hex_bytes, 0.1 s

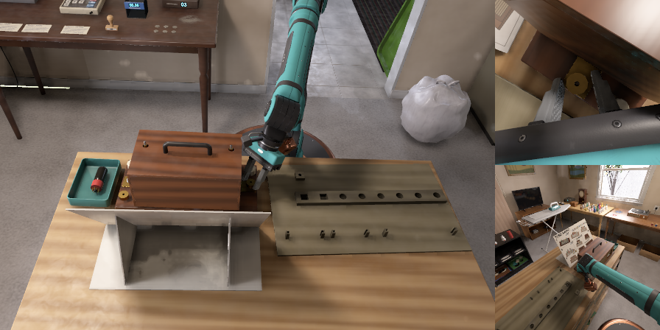R 61 907 806, -33 89 -31, -69 0 72, 37. Camera 954, 4 72 69, 100 -5 0

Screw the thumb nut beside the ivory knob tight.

80D7ED80771C8089BFD33
